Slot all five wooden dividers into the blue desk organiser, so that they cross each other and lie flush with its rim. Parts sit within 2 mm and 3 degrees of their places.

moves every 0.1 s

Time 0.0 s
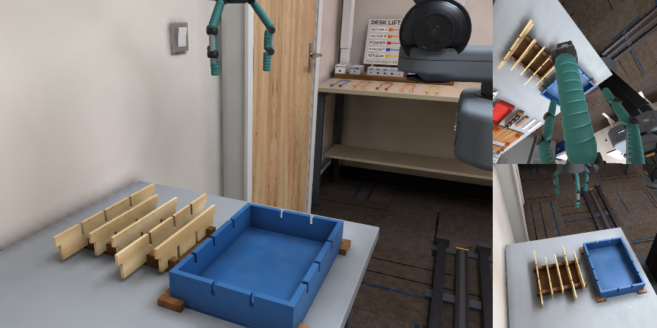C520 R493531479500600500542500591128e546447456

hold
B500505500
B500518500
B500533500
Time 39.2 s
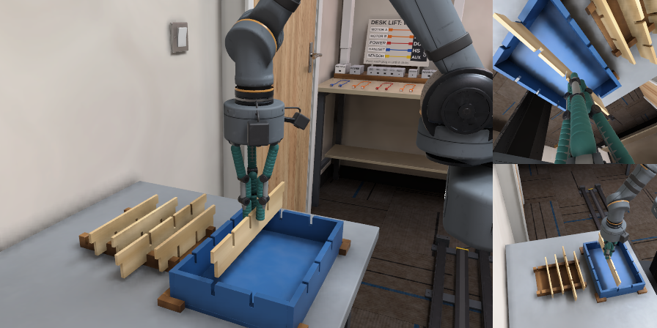C520 R503587427500600501409500542011e541469413

R499506500
R500507500
R500508500
R500509501
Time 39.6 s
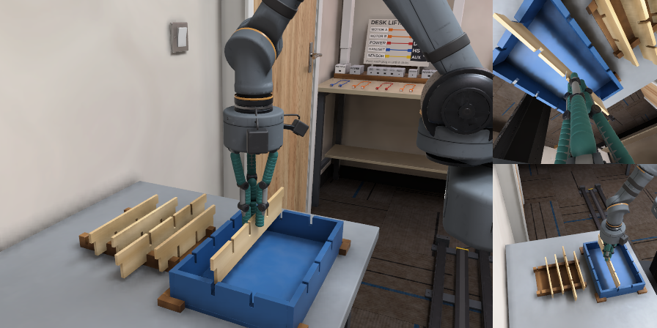C520 R503590427500600501409500542011e539471414

R501508500
R501507500
R500505500
R500504500
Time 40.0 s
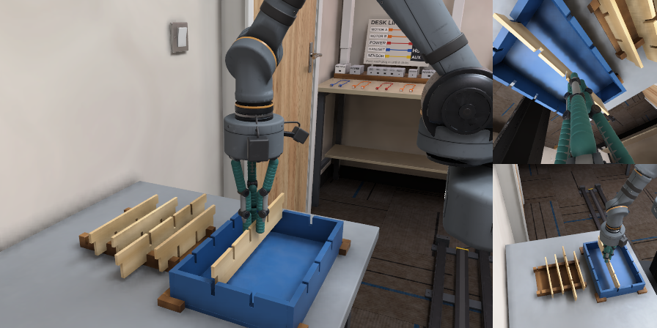C520 R503593428500600501409500542011e537472414

R499503499
hold
R500502499
R500503499
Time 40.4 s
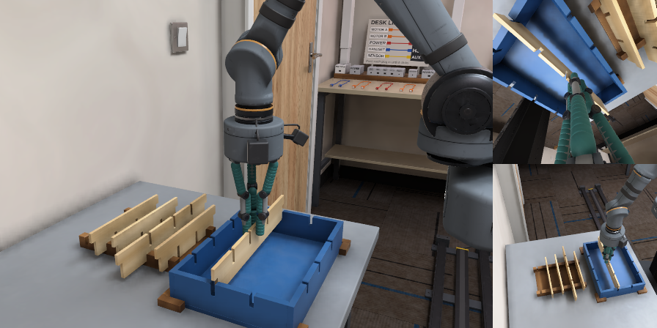C520 R504594427500600501409500542011e537473414

R500503499499500500500
R500503500
R500503500499500500500
R500503501
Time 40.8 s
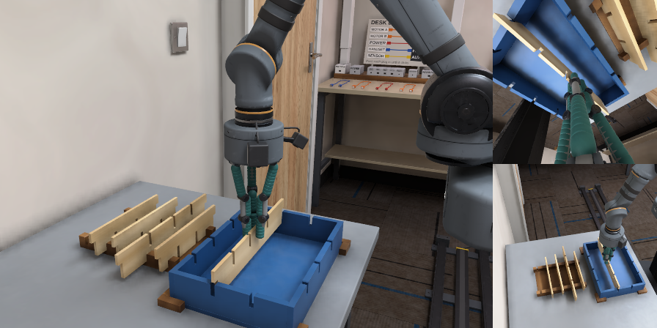C520 R503595427500600499409500542011e536473416

R500503501499500501500
R500504500
R501505500
R501505500
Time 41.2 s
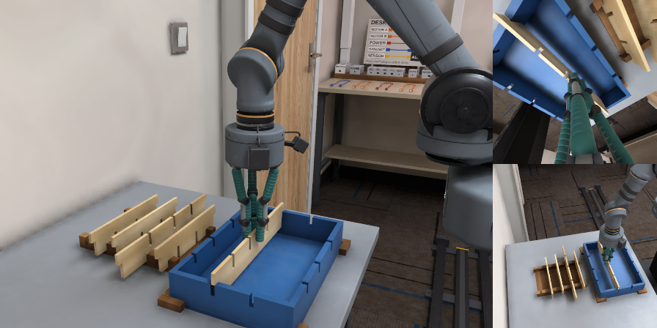C520 R503597427499600498409500542011e535474417

R500507500
R500509500
R500510500
R500509500
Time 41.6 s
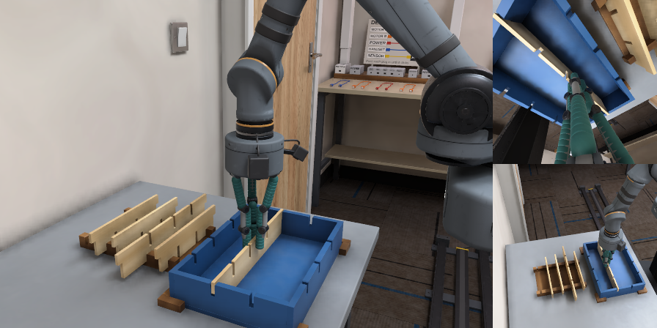C520 R503601427500600499409500542011e532476417

hold
hold
R500502500500500500519
hold
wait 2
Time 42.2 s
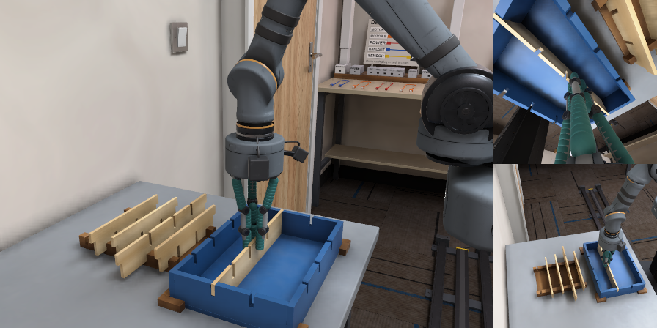C520 R503601427499600499409500542011e532477418

hold
hold
R501500500
hold
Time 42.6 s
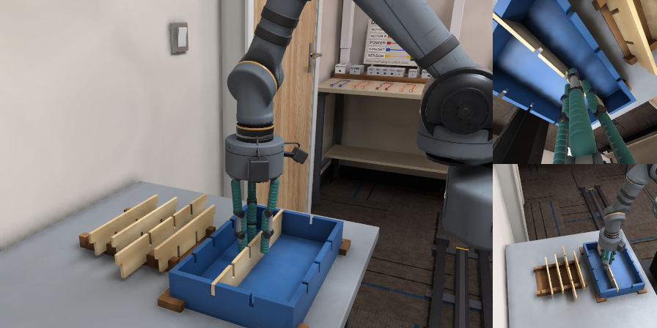C520 R504602427499600499409500542030e532477418

hold
hold
R499495500
R499488500
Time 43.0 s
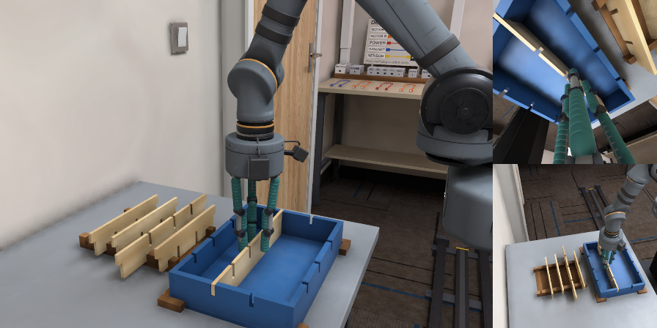C520 R503600427499600499409500542030e532477418

R500478500
R500472500
R496477502
R489486505500500499512
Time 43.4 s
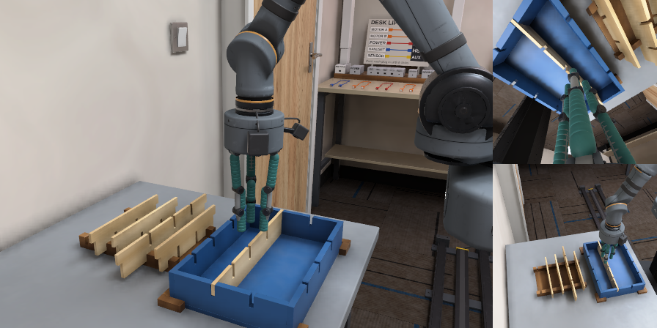C520 R502590428499600499409500542030e538471416

R478494510
R469499513
R464500514
R462500514
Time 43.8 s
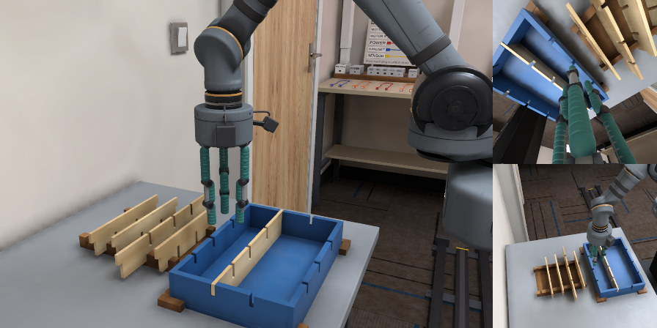C520 R489589433501600499409501542042e531475419

R461500514
R462501514501500501500
R462502515
R461502515
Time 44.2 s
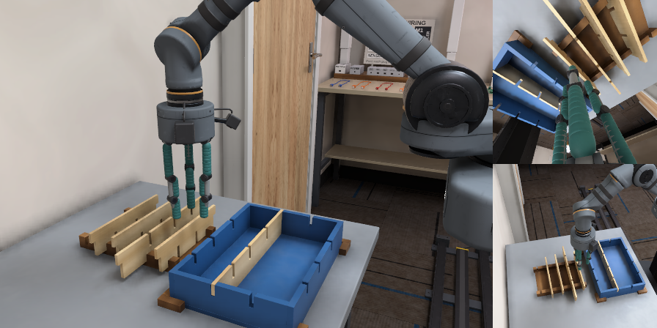C520 R472590440501600500409501542042e521484425

R463504514
R469505511
R479504508
R489502504
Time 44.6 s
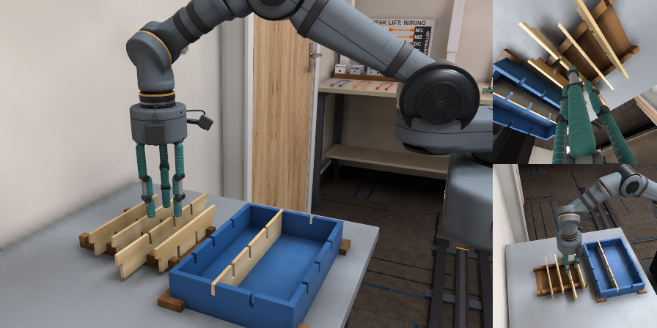C520 R460591444501600500409501542042e512494430

hold
hold
hold
R500503501
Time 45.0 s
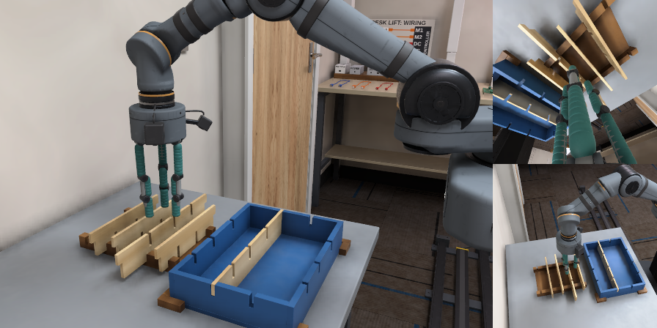C520 R460592444500600500409500542042e512494430

R499506501
R499512500
R499517500
R499520500
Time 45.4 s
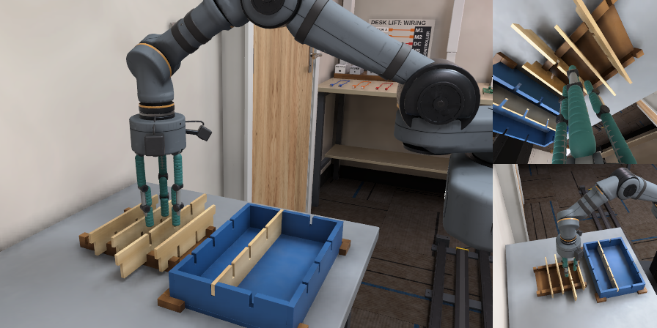C520 R460598444500600500409500542042e511496431

R499520500e495513498
R500514500
R500507500
hold
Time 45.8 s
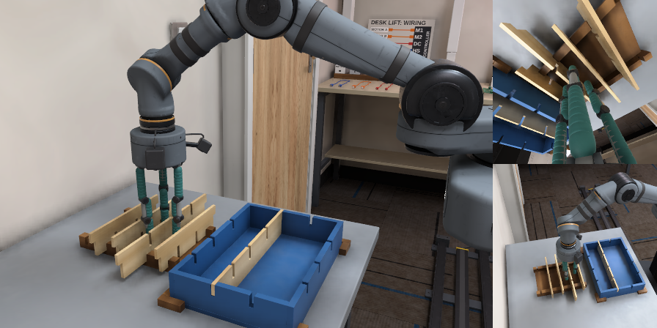C520 R460603444500600500409500542042e509500430

hold
hold
R500500499500500500460
R500500499500500500460
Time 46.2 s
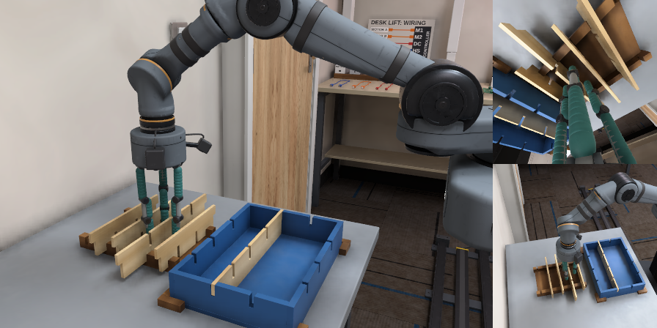C520 R459603444500600500409500542038e509500430

R500500500500500500460
hold
hold
hold
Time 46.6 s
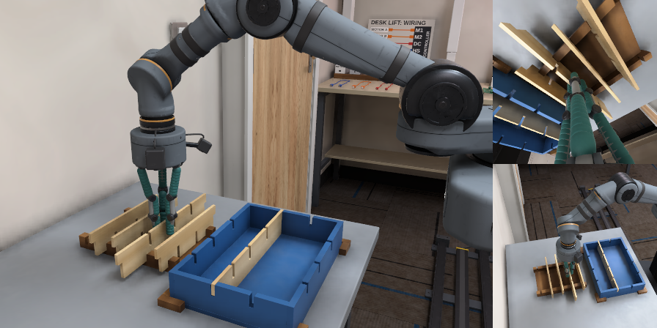C520 R460603444500600500409500542012e509500430

hold
hold
hold
hold
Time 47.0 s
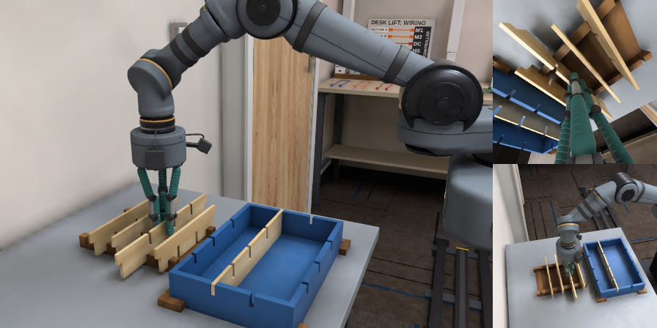C520 R460603444500600500409500542011e509500430

hold
hold
R500496500
R500490500
R499477500
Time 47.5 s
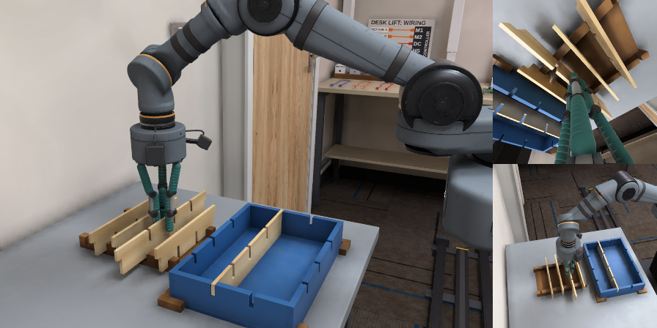C520 R460600444500600500409500542011e510499430

R499467500
R500464501
R502467501500501499500
R504478500500504499500
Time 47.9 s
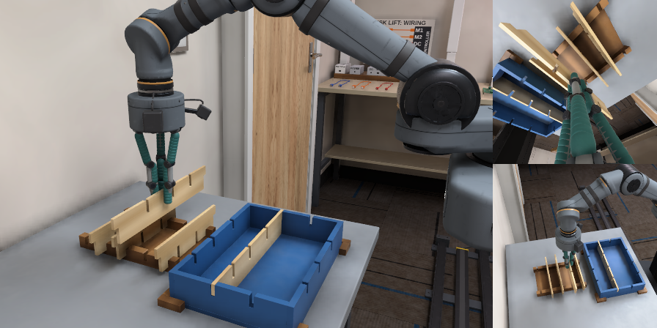C520 R460585445500600500410500543011e513492430

R506491498500509500500
R511499495500516500500
R515500493500522499500
R521500491501530499500
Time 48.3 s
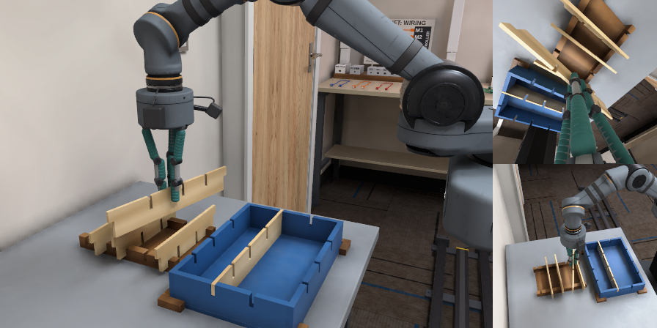C520 R464584443500600500421500562011e517488428

R525499490501537499500
R527498488501541500500
R529498487500543500500e520488482
R530499487500545499500
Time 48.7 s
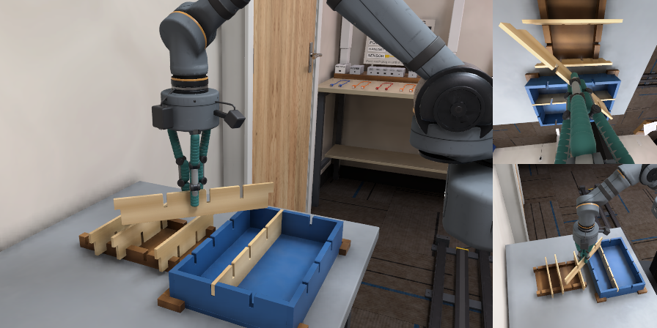C520 R476584438499600500471499596011e525482421

R530499488501545499500
R530500489501544499500
R531500488500545499500
R530500487500545500500
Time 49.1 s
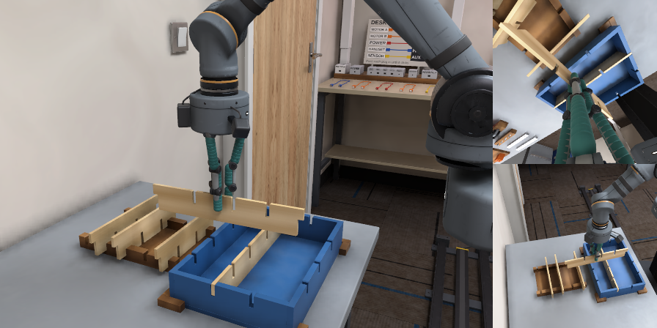C520 R491584432500600501546499589011e534477414

R530500487501545500500
R530499488501544499500
R530499488501544499500
R529500488501545500500
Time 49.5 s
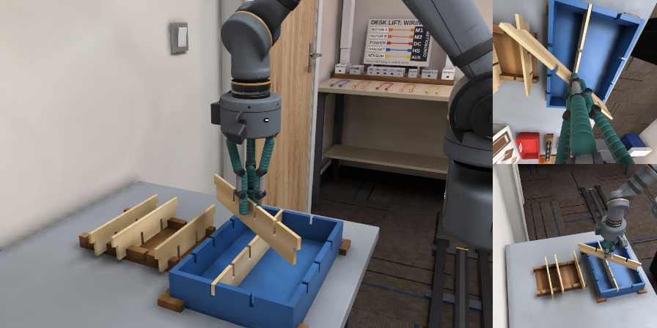C520 R504584427500600502592499540011e544472408

R528500488501544500500
R527500488500541500500
R526501488500539500500
R522504490501532500500e515499490
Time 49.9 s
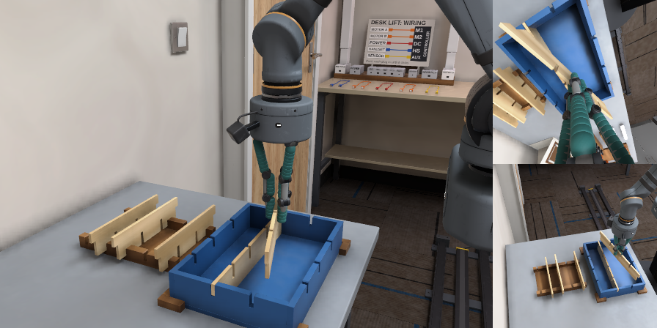C520 R515584421500600502598500479011e553469403

R516506493501524500500e510502493
R510508495500517499500
R506509497500510499500
R503507499500504500500
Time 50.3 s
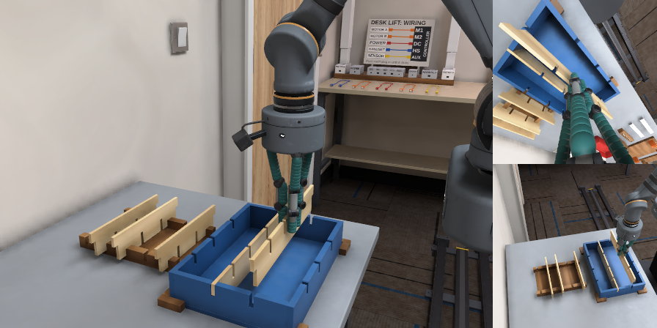C520 R520588420502600502591499458011e555470401

hold
hold
R500500500
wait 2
R500500500
hold
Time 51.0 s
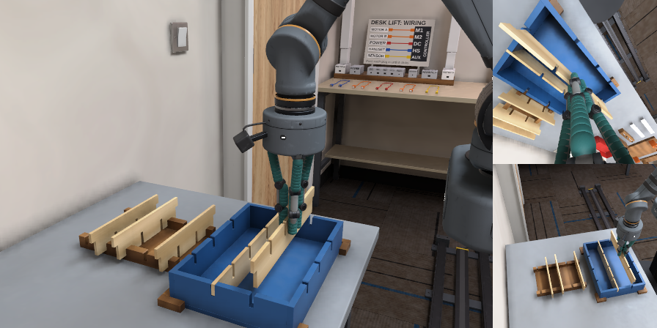C520 R520588420501600502591500458011e555470401

hold
R500502500500501500500
R500504501
R499506501
R499507500501500500500
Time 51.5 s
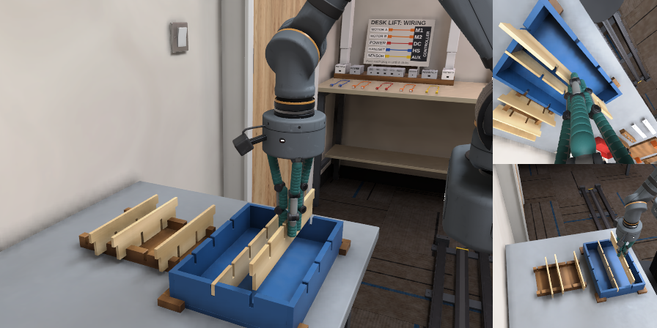C520 R520590420501600502591500458011e554471402

R500508500
R501508500
R500507501
R499506501
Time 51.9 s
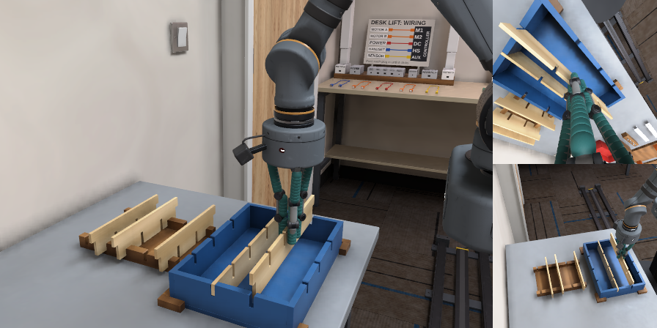C520 R520593420501600503591500458011e552473403

R500505501
R500504500
R500502499
R500501498
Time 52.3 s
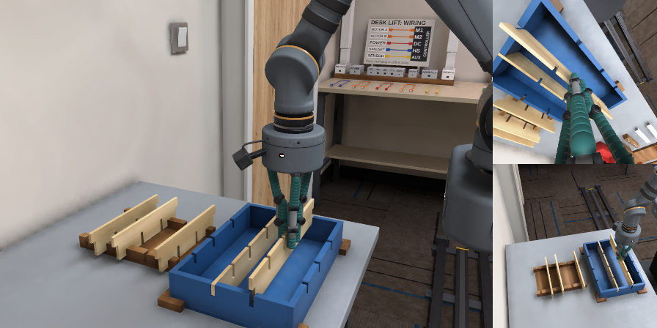C520 R520595420501600503591500457011e551474403

R500502499
R500503500499500500500
R500503500
R500503500
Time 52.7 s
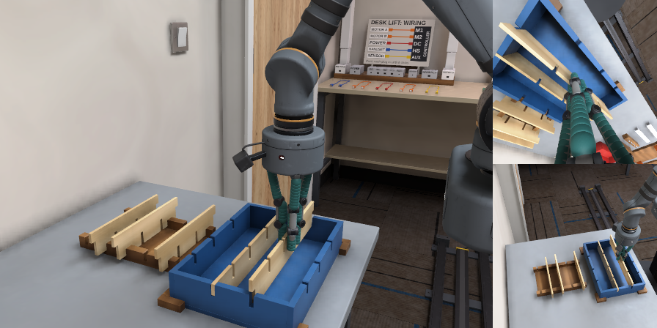C520 R520596420501600502591500457011e550474404

R500503500499500501500
R500503501
R500503501
R500504500499500500500
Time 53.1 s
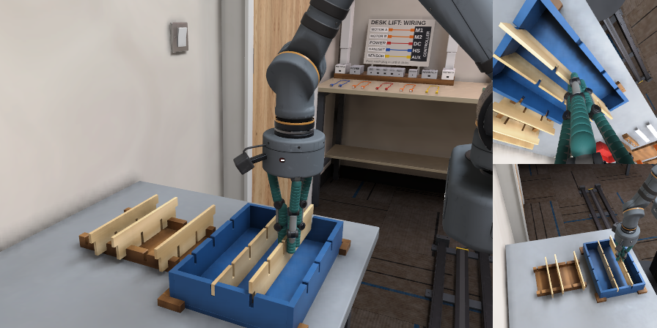C520 R520597420500600501591500458011e549475405

R500505500
R500505501
R500508501
R499510501
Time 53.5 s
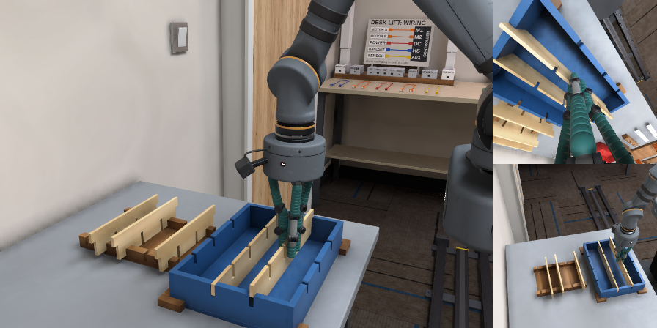C520 R520600420500600500591500458011e548476406

R499510500
R499508500
R500505500
hold
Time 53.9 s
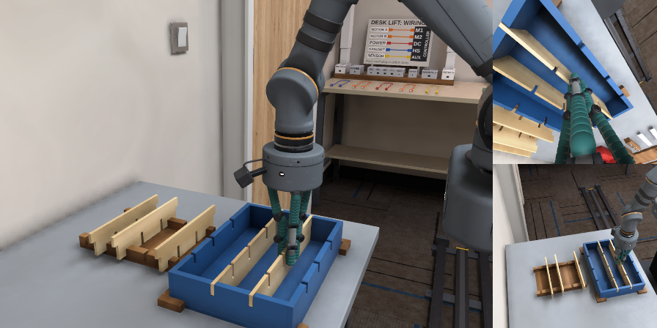C520 R520603420500600500591500458011e546478407

hold
R500501500500500500519
hold
hold
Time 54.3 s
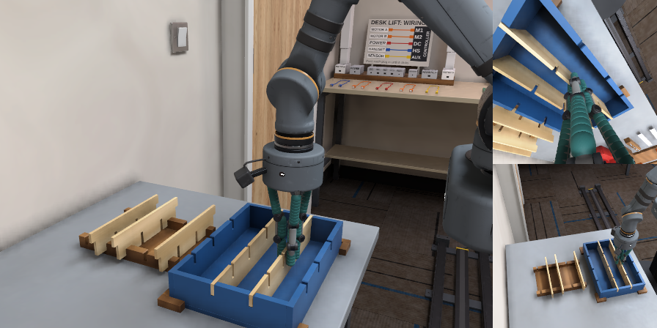C520 R520604420500600500591500458015e546478407

hold
hold
hold
hold
hold
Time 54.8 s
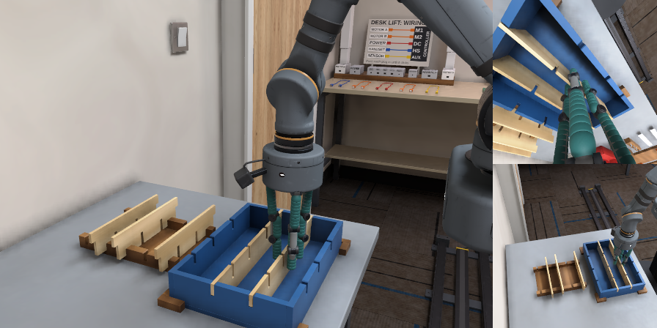C520 R520604420500600500591500458030e546479407

R500495500
R500487500
R500475499
R500467499
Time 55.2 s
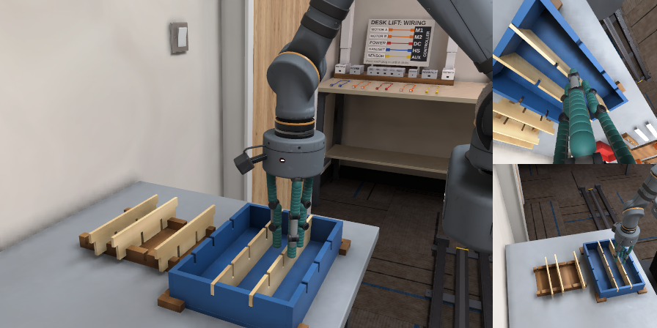C520 R519596420500600501591500458030e549475405

R495473501
R488484504500500500512
R477493510
R467498514
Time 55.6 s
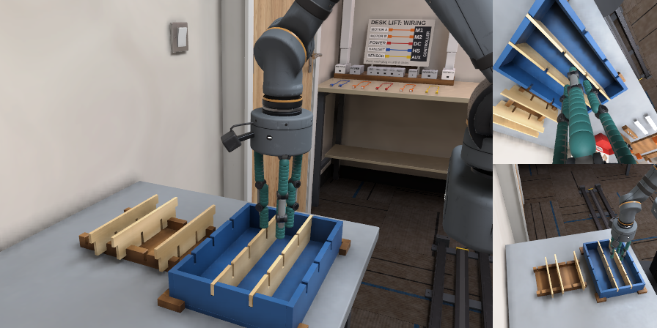C520 R512589423500600501591501458040e551472404

R460500517
R458500517
R458500517
R459501517e473519514
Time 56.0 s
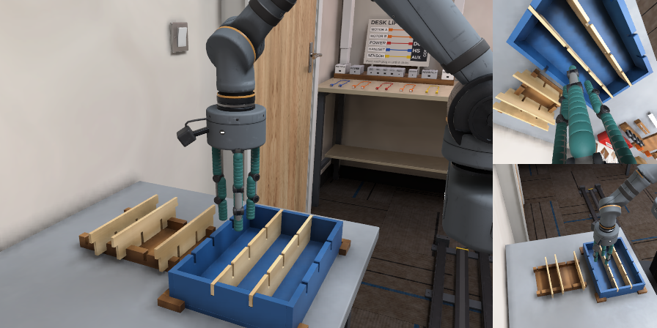C520 R494589430501600501591499458042e538478411

R458502517e473521514
R458503515e472520514
R462505514e474519514
R468506512e478518513
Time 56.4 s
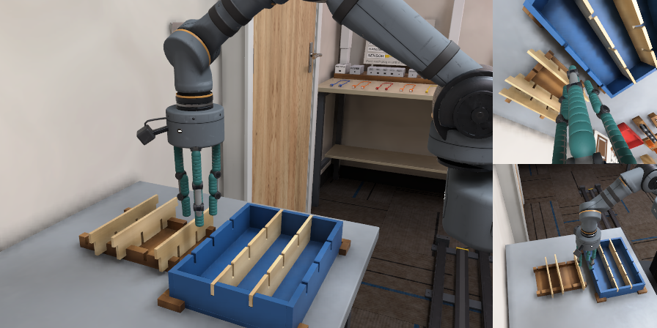C520 R477591436501600500591499458042e525487417

R479505508e486513508
R489502504
R496500502
R499500501499500501500
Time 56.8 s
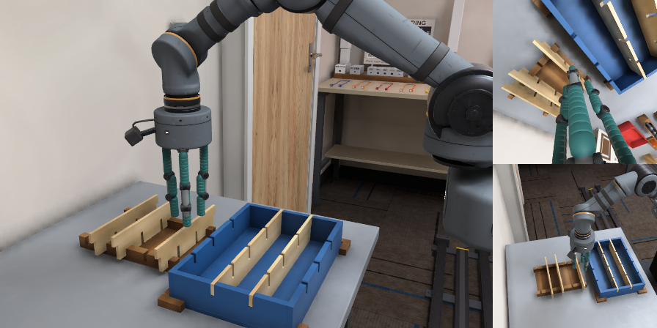C520 R472592438500600500591500458042e521491419

hold
hold
R500502499
R499505499
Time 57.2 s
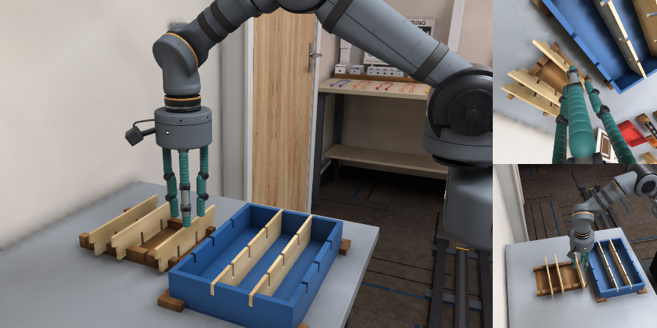C520 R472592438500600500591500458042e521491420

R499512500
R500517501
R500520500
R500518499
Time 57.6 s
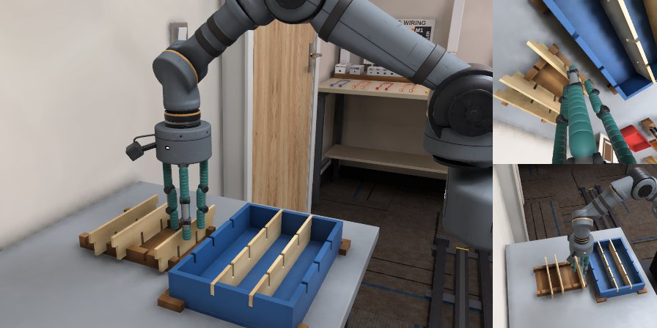C520 R472600438500600499591500458042e519495421

R500513500
R500508501
hold
hold
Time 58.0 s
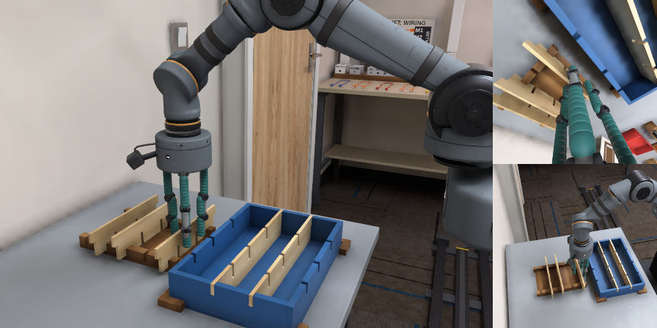C520 R472603438500600500591500458042e518497421

R500500500501500500460
R500500500500500500460
R500500500500500500460
hold
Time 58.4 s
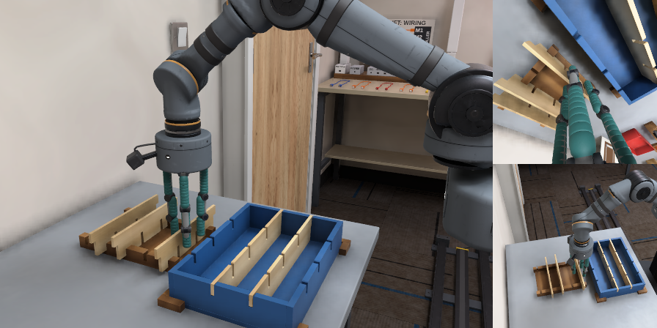C520 R472603438500600500591500458040e518497421

hold
R500500499500500500463
hold
hold
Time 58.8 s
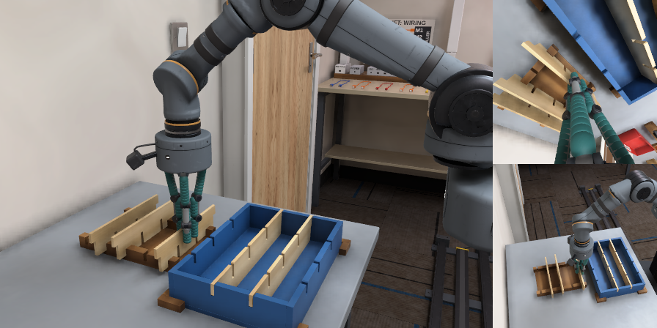C520 R472603438500600500591500458012e518497421

hold
hold
hold
hold
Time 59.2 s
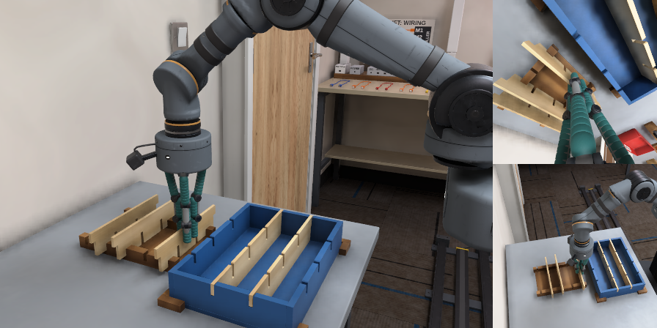C520 R472603438500600500591500458011e518497421

hold
hold
R499496500
R499489500
R500476500
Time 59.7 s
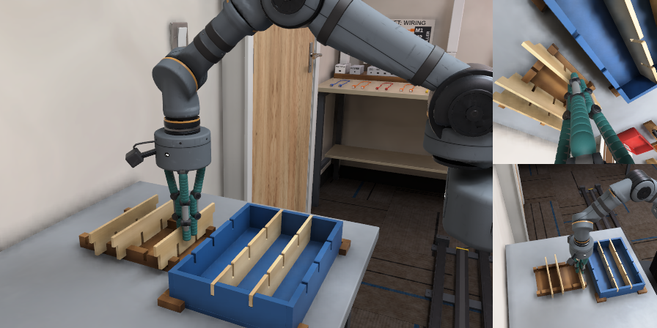C520 R472602438500600500591500458011e519496420

R500466501
R502462500
R503468500500498499500
R508480500500492499500
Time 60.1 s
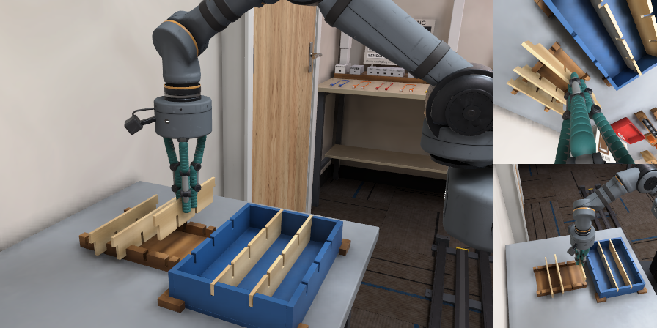C520 R472586438500600500591501459011e523487419

R514491499500486500500
R523497499500477500500
R531499498500470500500
R535499498501466500500
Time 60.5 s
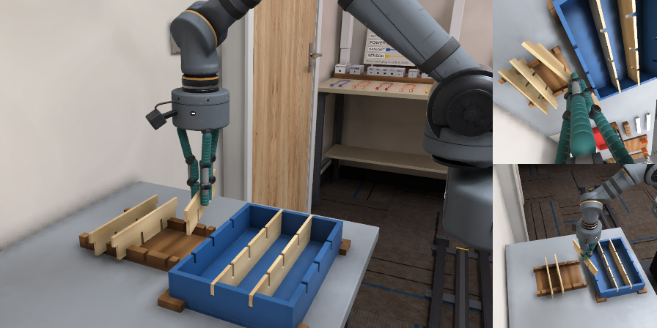C520 R482583438499600500600501491011e530481418

R536499498501465500500
R537499498501464499500
R537501499501463499500e523487494
R537501499501463499500e523489494
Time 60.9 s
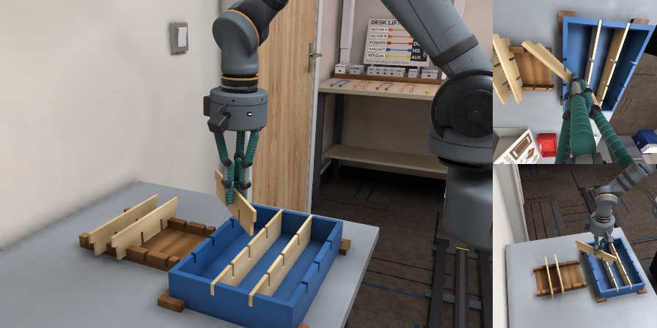C520 R498583437497600501590502544011e541473415

R537501498501464499500
R535503499501466499500
R532505499501469499500
R524507499501476499500
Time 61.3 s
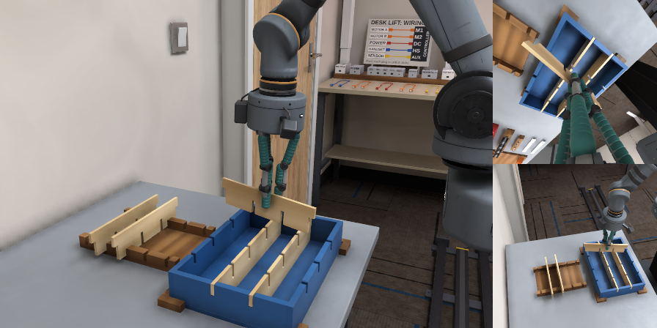C520 R513585437496600501556501583011e551468414

R516509499501483499500
R508508499500491499500
R502505500
hold
